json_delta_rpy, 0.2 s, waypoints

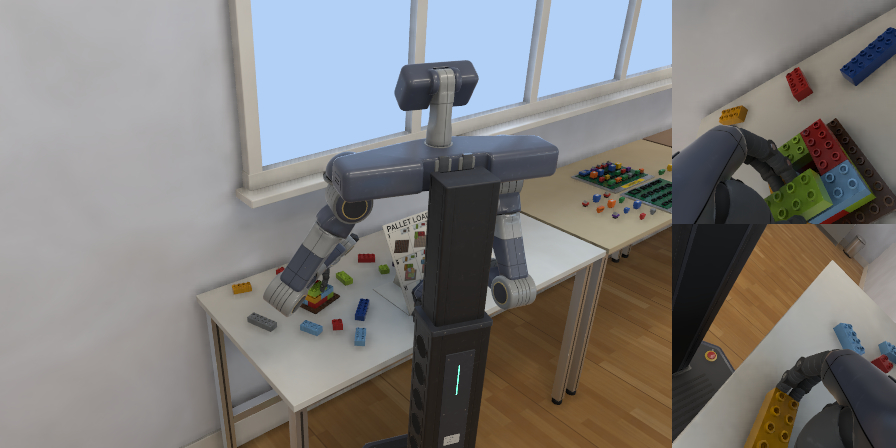R 182 -82 801, 0 0 -100, -44 90 0, 57, tips 15 11 125, 24 83 125, 7 84 125, -10 42 56, -22 42 51. L 381 227 852, 0 0 -100, -81 -59 0, 25, tips 15 -27 124, 24 -67 125, 7 -67 125, -10 -43 56, -22 -42 51. Base. Camera -1215 609 1917, 86 -24 -46, -28 -96 -1

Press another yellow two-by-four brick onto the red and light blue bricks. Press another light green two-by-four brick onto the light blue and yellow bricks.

{"right": {"position": {"x": 0.1, "y": 0.1, "z": -0.1}, "grip": 0.44, "thumb": {"thumb_x": 3.0, "thumb_y": 34.5, "thumb_z": -7.9}, "index": {"index_x": -1.6, "index_y": -19.1, "index_z": -2.2}, "middle": {"middle_x": -1.3, "middle_y": -18.4, "middle_z": -4.0}, "ring": {"ring_x": -0.1, "ring_y": 0.2, "ring_z": -0.1}, "little": {"little_x": 0.6, "little_y": -0.5, "little_z": 0.3}}, "left": {"position": {"x": 0.0, "y": 0.6, "z": -3.0}, "grip": 0.11, "thumb": {"thumb_x": 3.8, "thumb_y": -32.1, "thumb_z": -12.1}, "index": {"index_x": -2.7, "index_y": 17.5, "index_z": -5.8}, "middle": {"middle_x": -1.4, "middle_y": 16.3, "middle_z": -6.5}, "ring": {"ring_x": -0.1, "ring_y": -0.3, "ring_z": -0.3}, "little": {"little_x": 0.4, "little_y": 0.0, "little_z": 0.1}}, "base": {"forward": -0.1, "left": -0.2, "turn_left": 0.0}}
